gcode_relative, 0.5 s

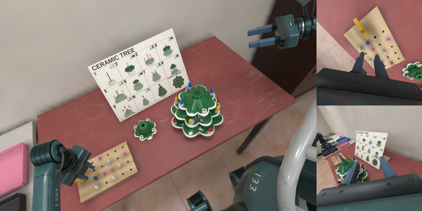R 483 -246 1112, 59 76 -26, 79 -61 0, 56. L 407 483 920, -1 -1 -100, 66 -75 0, 28. Base. Camera 128 231 1518, 56 -13 -82, -43 -89 -15

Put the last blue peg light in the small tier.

T2 G91 G1 X0.6 Y12.3 Z-48.2 A-0.2 B-0.3 C2.7 S27.8
